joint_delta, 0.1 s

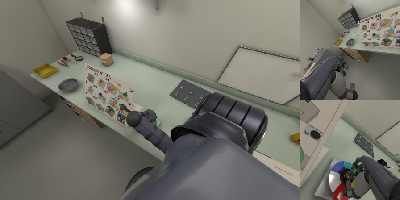R joints -11 2 -12 122 -40 -110 81, 345 -273 71, 0 0 -100, 11 -99 0, 22, tips 16 21 107, 17 73 107, 7 44 68, -10 41 60, -22 40 54. L joints 68 61 -57 120 68 -75 32, 511 220 337, 0 0 -100, -92 39 0, 31, tips 16 -15 107, 16 -79 108, 6 -44 74, -10 -40 66, -21 -39 59. Torso joints 798. Head -45 52. Camera 103 -53 703, 44 -43 -79, -71 -71 0

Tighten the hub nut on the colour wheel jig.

R494508497507509510489501t500500500i500500500m500499505r500500502l500499503 L500500500501500500500501t500500500i499500500m500500499r500500500l500500500
